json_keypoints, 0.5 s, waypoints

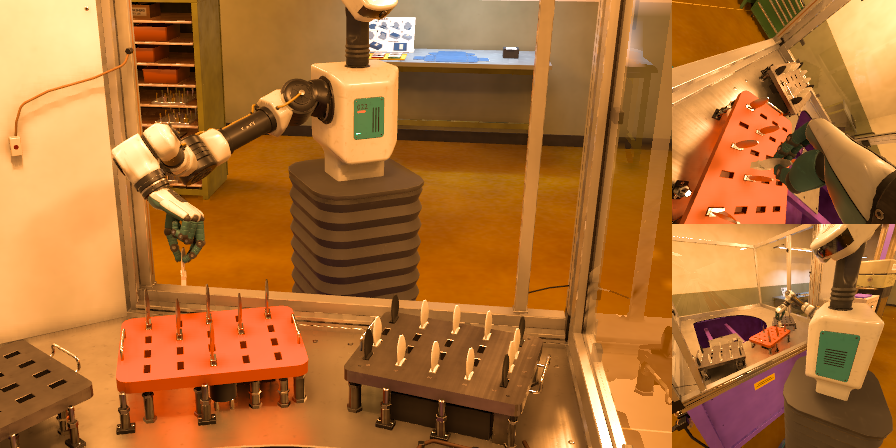R 457 -582 250, 26 -14 -96, 48 88 0, 1, tips 15 37 123, 23 52 125, 6 54 125, -9 41 57, -21 40 52. Base. Camera 1974 -845 879, -87 34 -35, 36 93 0
{"arm": {"points": [426.4, -564.2, 364.2, 452.3, -590.8, 249.6, 462.4, -572.4, 249.5], "thumb": [14.8, 37.0, 123.4], "index": [23.0, 52.5, 125.1], "middle": [6.3, 53.6, 124.5], "ring": [-9.4, 40.8, 57.1], "little": [-21.4, 40.2, 52.3]}, "base": [0.0, 0.0, 0.000]}

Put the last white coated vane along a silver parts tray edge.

{"arm": {"points": [481.9, -446.7, 379.7, 505.5, -474.8, 265.0, 517.5, -458.9, 265.3], "thumb": [17.0, 48.7, 119.3], "index": [22.4, 46.3, 122.9], "middle": [5.6, 49.2, 122.1], "ring": [-10.3, 42.6, 55.9], "little": [-21.6, 42.0, 50.6]}, "base": [0.0, -0.1, 0.000]}
